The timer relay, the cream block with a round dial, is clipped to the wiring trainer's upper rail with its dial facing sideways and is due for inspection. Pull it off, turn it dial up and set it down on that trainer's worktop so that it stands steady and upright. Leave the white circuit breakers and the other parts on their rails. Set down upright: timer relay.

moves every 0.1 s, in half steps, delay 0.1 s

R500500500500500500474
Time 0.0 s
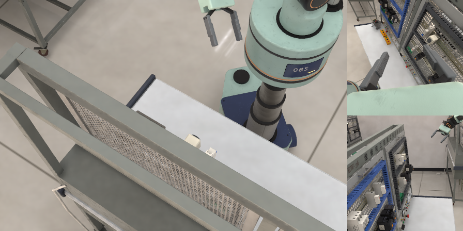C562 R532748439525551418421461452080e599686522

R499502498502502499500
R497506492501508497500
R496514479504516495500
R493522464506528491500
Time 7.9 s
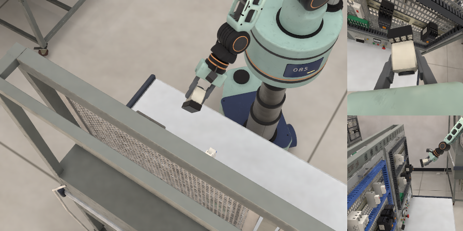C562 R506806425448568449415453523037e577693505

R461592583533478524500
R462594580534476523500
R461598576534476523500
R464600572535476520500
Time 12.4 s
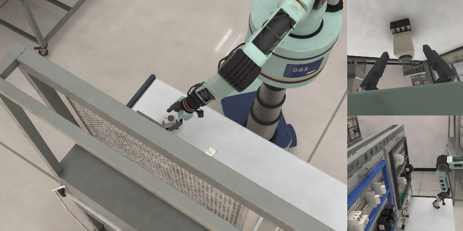C562 R486928474442581495509500400080e545794447

R535400503
R531416503
R519446504
R509472503
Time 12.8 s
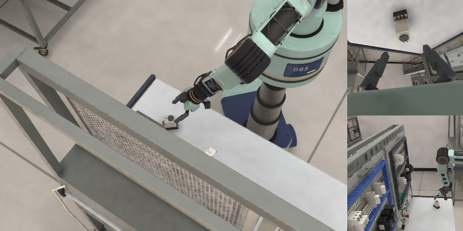C562 R492911474442581495509500400080e549777444

R503492501
hold
hold
R500500500
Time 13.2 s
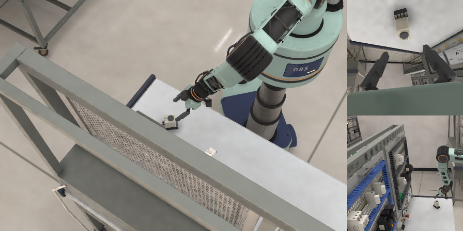C562 R493909474442581495509500400080e550774444

hold
hold
hold
hold
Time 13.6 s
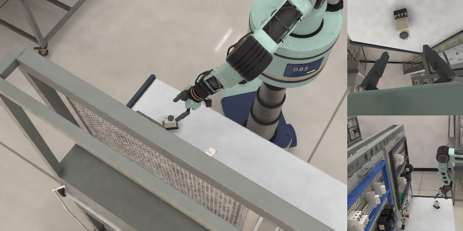C562 R493909474442581495509500400080e550774444

hold
hold
hold
hold
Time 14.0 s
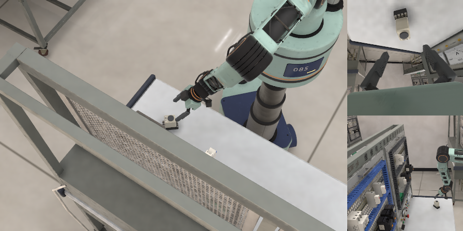C562 R493909474442581495509500400080e550774444

done
